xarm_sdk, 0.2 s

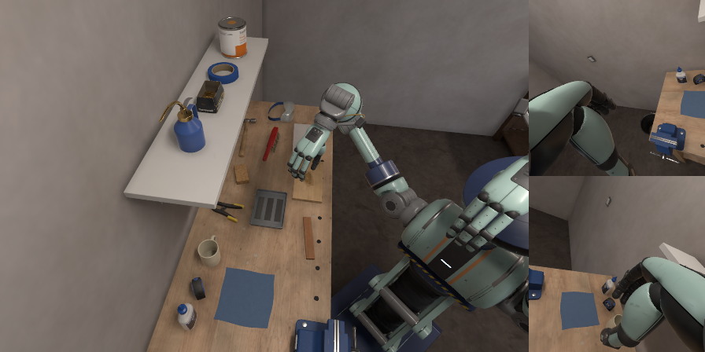R 351 -408 500, 10 3 -99, 98 18 10, 46, tips 15 16 124, 21 77 126, 4 77 125, -12 76 122. L 313 -33 694, 0 0 -100, -100 0 0, 96, tips 15 12 123, 21 -106 124, 4 -106 125, -13 -107 122. Camera 784 -28 1144, -38 -52 -76, -81 59 0
right.set_servo_cartesian([351.1, -407.6, 499.6, 174.2, -0.5, 100.2])
right.set_gripper_position(407)
right.move_thumb(15.1, 15.9, 124.5)
right.move_index(20.9, 77.2, 125.6)
right.move_middle(4.1, 76.7, 125.4)
right.move_ring(-12.4, 76.3, 121.7)
left.set_servo_cartesian([312.9, -32.8, 693.6, 179.8, 0.0, -89.9])
left.set_gripper_position(850)
left.move_thumb(15.0, 12.0, 123.1)
left.move_index(21.1, -105.6, 124.2)
left.move_middle(4.0, -106.2, 125.3)
left.move_ring(-12.6, -106.9, 121.5)

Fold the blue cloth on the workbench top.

right.set_servo_cartesian([369.2, -405.0, 446.2, 172.8, -0.4, 103.2])
right.set_gripper_position(368)
right.move_thumb(15.1, 14.9, 124.5)
right.move_index(20.9, 75.2, 125.6)
right.move_middle(4.1, 74.7, 125.3)
right.move_ring(-12.4, 75.3, 121.7)
left.set_servo_cartesian([313.0, -32.5, 693.6, 179.9, 0.0, -89.9])
